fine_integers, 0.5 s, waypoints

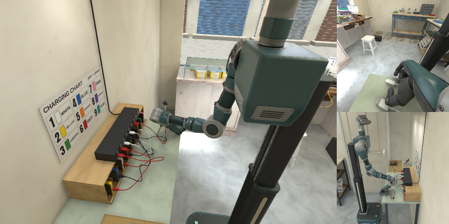R 310 -348 7, -8 -53 -85, -99 14 0, 24, tips 16 19 107, 17 72 107, 6 43 75, -10 41 66, -21 39 60. Base. Camera 286 590 731, 8 -84 -54, -99 -12 3
30977,-34829,695,17510,-20190,5050,2372,1604,1883,10678,1665,7178,10750,569,4331,7452,-1029,4060,6613,-2112,3929,5956,0,0,0

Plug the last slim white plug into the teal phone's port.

30905,-34931,-590,17520,-20199,5036,0,1814,3668,10187,2011,5179,10063,632,4326,7137,-1029,4060,6313,-2116,3929,5697,17,-3,1
